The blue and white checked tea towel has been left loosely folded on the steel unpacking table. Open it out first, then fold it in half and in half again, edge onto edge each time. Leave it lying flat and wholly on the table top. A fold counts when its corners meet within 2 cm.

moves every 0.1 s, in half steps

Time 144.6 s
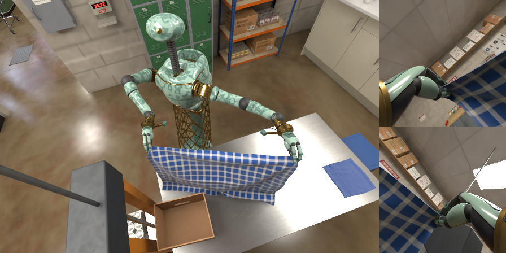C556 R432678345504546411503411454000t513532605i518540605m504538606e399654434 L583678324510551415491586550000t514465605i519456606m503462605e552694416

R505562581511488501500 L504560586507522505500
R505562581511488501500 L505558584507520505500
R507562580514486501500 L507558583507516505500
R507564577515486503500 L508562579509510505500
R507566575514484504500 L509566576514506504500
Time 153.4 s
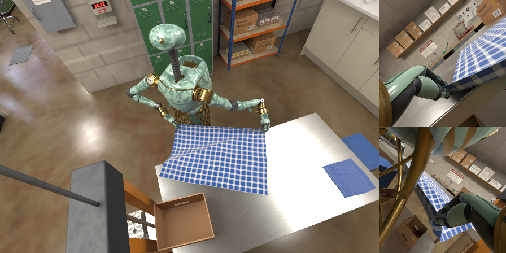C556 R444772436539587470547454425000t513533605i519540605m504539606e368725484 L596772415500588453475546585000t513465605i519456606m503462605e543733444

R493486482503500500500e497496497 L493484482498500501500
R490474469506498501500 L490472466497502500500
R486462455507498502500 L489462449497504500500
R482452444508498504500 L487452438494506499500
R482442437511498504500 L485442429494506499500e491512471
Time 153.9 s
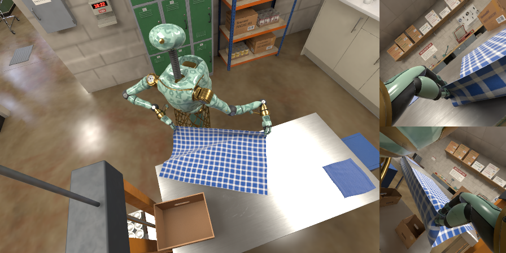C556 R441762425537590477549460423000t513533605i519541605m504539606e365719475 L594762403498587451478548585000t513465605i519456606m503462605e540737437

R482434434514500504500i497486493 L484434425493506498500e492510481
R482428434514502504500 L483430426489508499500e497502487
R482426437511506504500 L482428429486508499500e502496480
R484420440510510502500 L485428432482506497500e504494483
R484420440508514501500 L486428433482506497500e508492494
